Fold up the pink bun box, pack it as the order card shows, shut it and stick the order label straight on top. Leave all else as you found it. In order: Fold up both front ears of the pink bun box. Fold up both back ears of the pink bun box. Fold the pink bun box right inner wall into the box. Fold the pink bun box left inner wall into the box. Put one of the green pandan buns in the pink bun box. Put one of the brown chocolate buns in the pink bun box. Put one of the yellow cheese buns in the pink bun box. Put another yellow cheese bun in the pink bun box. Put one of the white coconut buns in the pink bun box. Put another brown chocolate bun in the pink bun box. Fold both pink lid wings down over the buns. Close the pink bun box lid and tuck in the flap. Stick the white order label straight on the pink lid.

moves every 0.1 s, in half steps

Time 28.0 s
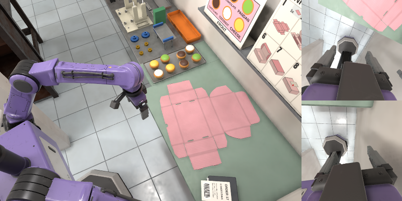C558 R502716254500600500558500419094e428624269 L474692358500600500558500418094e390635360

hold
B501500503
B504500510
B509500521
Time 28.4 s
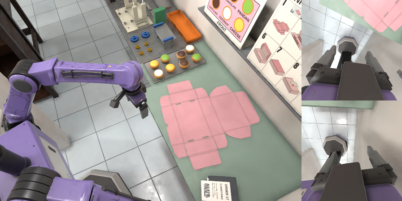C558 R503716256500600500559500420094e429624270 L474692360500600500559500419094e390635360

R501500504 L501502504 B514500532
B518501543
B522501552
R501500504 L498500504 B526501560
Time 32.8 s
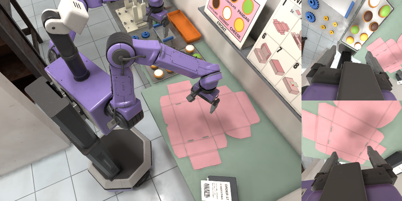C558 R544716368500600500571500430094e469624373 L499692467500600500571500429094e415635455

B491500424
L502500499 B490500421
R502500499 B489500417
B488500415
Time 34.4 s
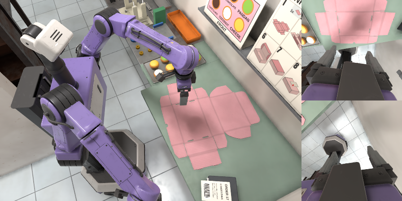C558 R484716271500600500502500400094e432624326 L520692373500600500502500400094e452635422

R504498505 L499500506
R503498503
hold
L501500502
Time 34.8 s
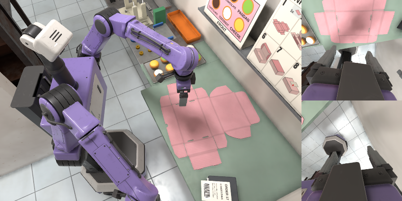C558 R483716271500600500501500400094e431624326 L520692373500600500501500400094e452635422

hold
hold
R522518536503496500500 L489534522497496500500 B500500500
R547538576503492500494 L480570545497492500494
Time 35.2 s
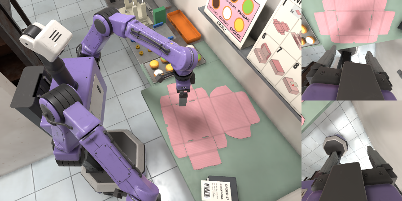C558 R485717273500600500502500400094e431624326 L519694374500600499502499400094e451634422

R568556607506490501500 L471598563494490499500
R575562622506488501495 L469608569494488499490
R576562624508488501500 L465610570492488499500
R576564624508488501494e545518507 L464610569492488499495
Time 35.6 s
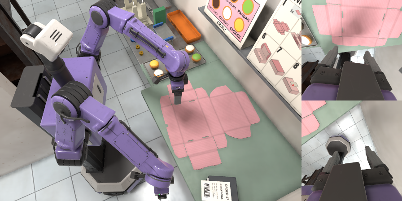C558 R496726291499600503509503400077e437626329 L514711385501600496508496400077e448631430

R576564624509488498500e548520499 L464610569492490499500
R576564627509488498495e551520489 L465610570494490499494
R576562627509488498500e556526490 L465610570494488499500
R577562628507488499488e563530485 L464610569494488499489
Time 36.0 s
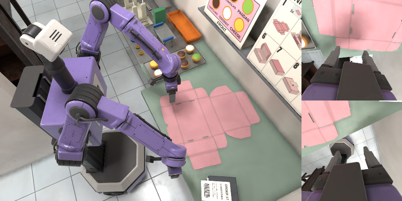C558 R508736311498600507515507401060e445630329 L509729396502600492515492401060e447630437

R577562625507488499500 L462610567494488499500
R574558621507490499500 L465604565494488499500
R554542588507492499500e550536498 L474576550
R532524551
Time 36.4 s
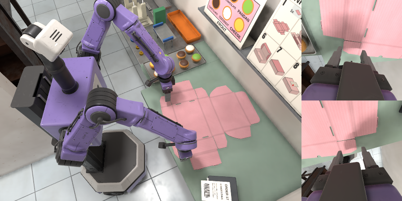C558 R519745328497599510520510403060e455636329 L504744405502599489520489403060e450632441

hold
hold
L497500500500500500500
hold
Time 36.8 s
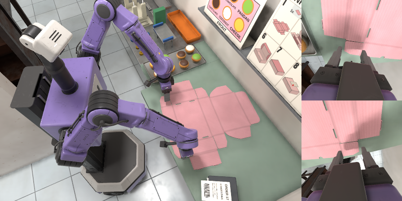C558 R519746329497599511521511403060e457637328 L503745406502599489521489403060e450632441

hold
Re500496484 L500500500
Re503494456
Re506492428
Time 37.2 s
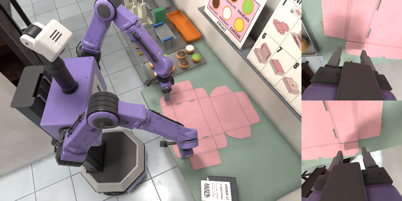C558 R519746329497599511521511403060e457637326 L503745406502599489521489403060e450632442

Re507494411
Re508500406
Re509506404
Re509514404
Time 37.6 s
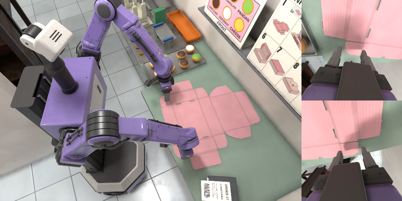C558 R519746329497599511521511403060e458637312 L503745406502599489521489403060e450632442

Re508520406
R500510500e511524426 L500512500
R501528502499500498500e518524459 L502530499
R500544503e522524489 L502546499503500500500
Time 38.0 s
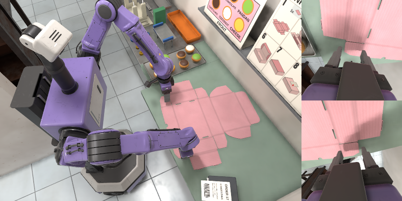C558 R520748329498599510521511403060e460640300 L503748406502599489520489403060e451633441

R501552504497500500500e526522507 L502554499
R499544511 L502546493503500500500
R496526517 L504528483
R494510521499500498500 L505510481503500500500
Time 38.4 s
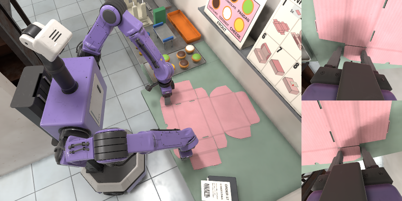C558 R519753331498600509521509403060e464643301 L504753405502600492521491403061e455635438

R496502517497500500500 L505504481
R500498510492500499500 L504500483507500502500
R501494504485500497500 L503494487514500504500
R499488506475500495500 L504488489522500505500
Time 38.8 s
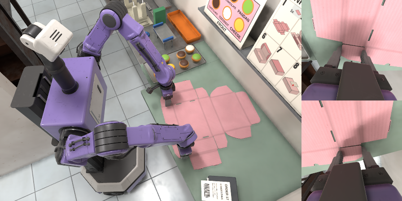C558 R519753332499600502521502402061e463642306 L504753403500600498521498402061e456636433

R496482508468500493500 L501482489531500506500
R497478513464500491500e480484589 L501478489534500506500e492508434
R497478515464500491500e479488585 L501478486536500506500e497512443
R498476517468500493500e479492575 L504476483531500506500e503514459
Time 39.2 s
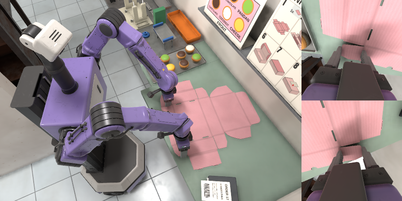C558 R519750332504598482520482404061e460639319 L504750403496598518520518404062e454637422

R497476521475500495500e478492565 L506474479525500505500e503512469
R496474524482500497500 L507474476518500503500e505510481
R496474527487498497500 L507474474511500501500e504506489
R496482524 L507480476507500499500e504504499
